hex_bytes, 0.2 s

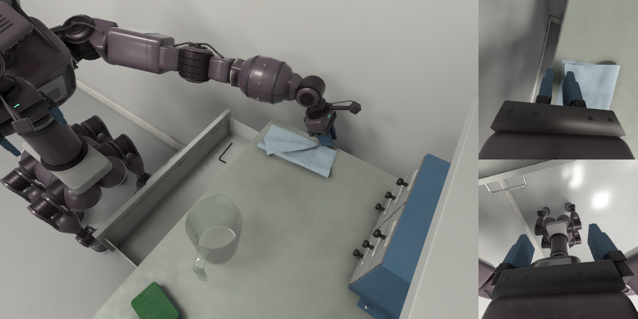R -431 430 388, 0 100 0, -59 0 -81, 94. L 273 653 555, 45 85 -27, -51 -1 -86, 20. Camera 1565, 0 81 59, 100 1 0

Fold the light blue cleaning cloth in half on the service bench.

80080180080080080000084480471C8067CD7E6D29
